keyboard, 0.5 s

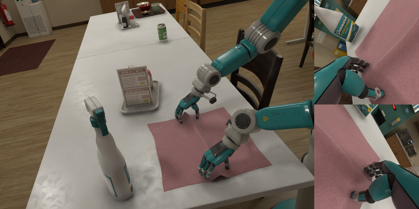R 27 521 733, -2 100 -1, -98 -2 -17, 47, tips 9 1 82, 14 57 83, 3 59 82, -8 57 80, -18 59 72. L 70 521 494, -3 100 0, 98 3 17, 52, tips 10 3 82, 14 -57 83, 3 -61 83, -8 -57 80, -19 -59 72. Camera 531, -8 52 85, 99 15 0

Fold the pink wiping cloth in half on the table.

R> a1 x26 thumb 0 6 1 index 0 -9 0 middle 0 -8 1 ring 0 -8 0 little 0 -12 0 L> r1 x20 thumb 0 -5 -1 index 0 8 0 middle 0 6 -1 ring 0 8 0 little 0 12 0
